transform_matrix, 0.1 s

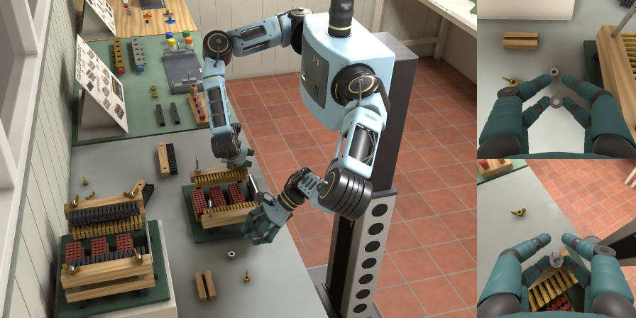R 303 -117 107, -36 -61 -71, -86 51 -1, 13, tips 19 -15 131, 19 15 131, -19 15 131, -19 -15 131. L 352 205 74, 71 0 -71, 0 -100 0, 13, tips 19 15 131, 19 -14 131, -19 -16 132, -19 16 131. Base. Camera 632 1227 1115, -19 -78 -59, -97 24 -1
right matrix: -0.364 -0.861 -0.355 0.303 -0.608 0.509 -0.610 -0.117 0.706 -0.006 -0.708 0.107; gripper: 0.013; thumb: 0.019 -0.015 0.131; index: 0.019 0.015 0.131; middle: -0.019 0.015 0.131; ring: -0.019 -0.015 0.131
left matrix: 0.708 -0.003 0.706 0.352 -0.005 -1.000 0.000 0.205 0.706 -0.004 -0.708 0.074; gripper: 0.013; thumb: 0.019 0.015 0.131; index: 0.019 -0.014 0.131; middle: -0.019 -0.016 0.132; ring: -0.019 0.016 0.131
base: 0.000 0.000 0.000

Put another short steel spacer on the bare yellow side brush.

right matrix: -0.365 -0.861 -0.355 0.304 -0.608 0.509 -0.610 -0.116 0.706 -0.007 -0.709 0.108; gripper: 0.048; thumb: 0.019 -0.036 0.131; index: 0.019 0.036 0.131; middle: -0.019 0.028 0.129; ring: -0.019 -0.028 0.129
left matrix: 0.708 -0.003 0.706 0.351 -0.005 -1.000 0.000 0.205 0.706 -0.003 -0.708 0.074; index: 0.019 -0.015 0.131; middle: -0.019 -0.009 0.129; ring: -0.019 0.009 0.128
